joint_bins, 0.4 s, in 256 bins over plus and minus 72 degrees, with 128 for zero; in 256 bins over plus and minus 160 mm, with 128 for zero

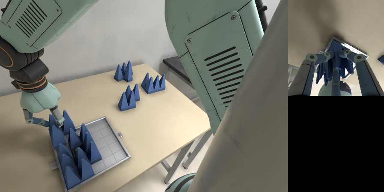R joints -48 29 97 -10 50 132, 340 375 118, 1 -3 -100, 20 -98 3, 17, tips 0 -14 145, 14 9 146, -16 9 146. Torso joints 274. Base. Camera -44 269 538, 66 -37 -65, -38 -92 13

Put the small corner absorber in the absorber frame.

128 129 128 128 127 128 4 128 128 128 128 128 128 128 128 128 128 128 128 128
